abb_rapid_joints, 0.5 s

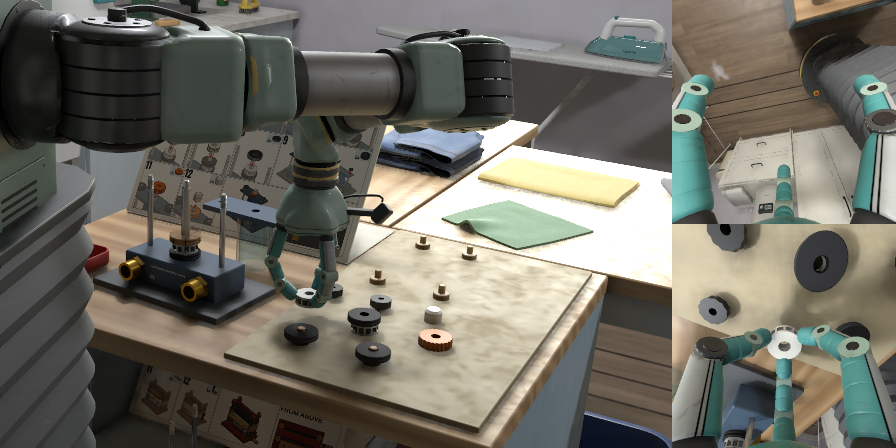R joints 89 57 -109 105 -120 84 48, 461 -326 906, 0 0 -100, -92 38 0, 30, tips 0 -23 146, 21 12 146, -19 11 146. L joints 112 59 -83 125 -113 131 -68, 360 275 1176, 0 0 -100, 0 -100 0, 142, tips 0 82 147, 71 -41 147, -71 -41 147. Torso joints 427. Base. Camera -762 -519 1429, 94 12 -33, 15 -99 7
T_ROB_R: MoveAbsJ [88.8,56.5,-108.8,105.1,-120.5,84.4,47.7], vmax, fine, tool0;
T_ROB_R: g_MoveTo 30.2;
T_ROB_R: Set_thumb [0.0,-23.1,146.0];
T_ROB_R: Set_index [21.5,11.8,146.3];
T_ROB_R: Set_middle [-18.6,11.0,146.3];
T_ROB_L: MoveAbsJ [112.2,59.2,-83.5,124.9,-113.0,130.7,-68.1], vmax, fine, tool0;
T_ROB_L: g_MoveTo 142.1;
T_ROB_L: Set_thumb [0.0,82.0,146.6];
T_ROB_L: Set_index [71.1,-41.0,146.5];
T_ROB_L: Set_middle [-71.1,-41.0,146.5];
Set_torso [426.6];
Set_base [0.0,0.0,0.0];

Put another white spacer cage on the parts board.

T_ROB_R: MoveAbsJ [87.1,56.1,-108.7,104.3,-121.1,82.8,48.5], vmax, fine, tool0;
T_ROB_R: g_MoveTo 15.2;
T_ROB_R: Set_thumb [0.0,-16.4,143.3];
T_ROB_R: Set_index [10.5,7.8,142.3];
T_ROB_R: Set_middle [-9.7,6.0,143.3];
Set_base [0.1,0.2,0.0];
